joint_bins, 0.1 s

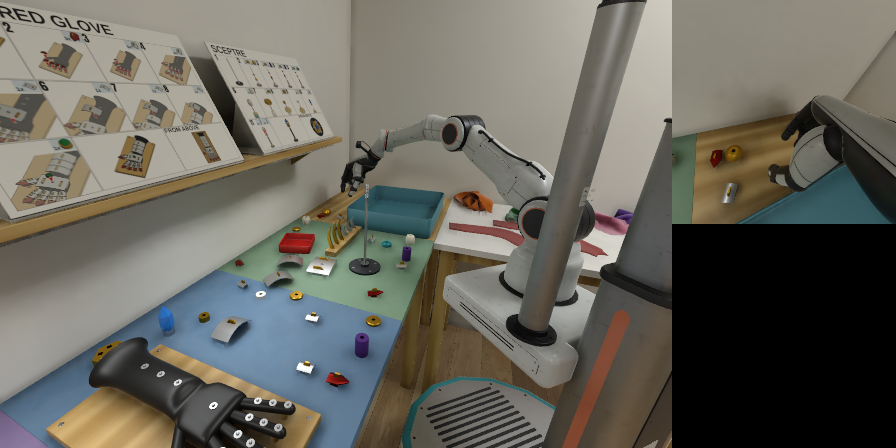R joints -5 56 49 16 47 -21, 901 193 878, -5 37 -93, 100 10 -1, 34, tips 22 28 176, 22 105 178, 9 62 105, -14 57 94, -30 55 85. Torso joints 430. Base. Camera -421 695 1281, 88 -30 -37, -32 -95 0

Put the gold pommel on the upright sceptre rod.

123 128 133 130 120 133 64 128 128 128 128 128 128 128 128 128 128 128 128 128 128 128 128 128 128 128
